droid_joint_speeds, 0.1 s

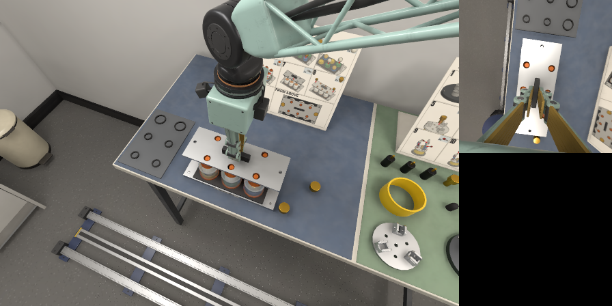R joints 24 41 83 0 56 -24, 831 -347 127, -1 1 -100, 0 -100 -1, 13. Torso joints 59. Base. Camera 713 -27 680, 20 -47 -86, -92 -39 0

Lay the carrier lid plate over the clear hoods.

[0.00, 0.01, 0.00, 0.00, -0.01, 0.00, 1.00, 0.000, 0.000, 0.000, 0.00]
